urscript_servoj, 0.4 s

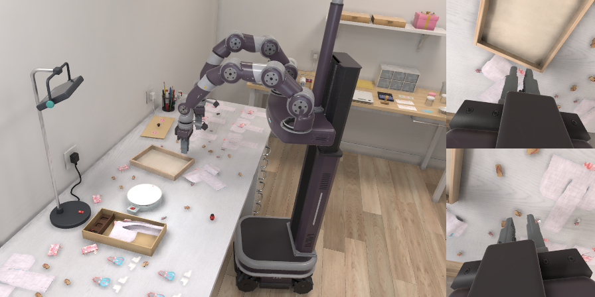R joints -3 41 31 81 1 26 -7, 480 -164 123, 0 1 -100, 16 -99 -1, 24. L joints -14 53 27 62 1 38 1, 531 68 111, 0 -1 -100, -22 -98 1, 14. Torso joints 755. Base. Camera 434 1526 986, -5 -86 -51, -100 1 7
servoj([-0.0558, 0.7155, 0.5437, 1.4186, 0.0184, 0.4584, -0.1229]) # right
rq_move(190) # right
servoj([-0.2492, 0.9266, 0.4714, 1.0773, 0.0090, 0.6628, 0.0224]) # left
rq_move(216) # left
set_torso([0.755])
set_base([0.000, 0.000, 0.0000])

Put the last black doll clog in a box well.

servoj([0.0332, 0.7099, 0.5463, 1.4256, -0.0007, 0.4590, 0.0678]) # right
servoj([-0.1908, 0.8884, 0.4990, 1.1216, -0.0043, 0.6274, 0.0404]) # left
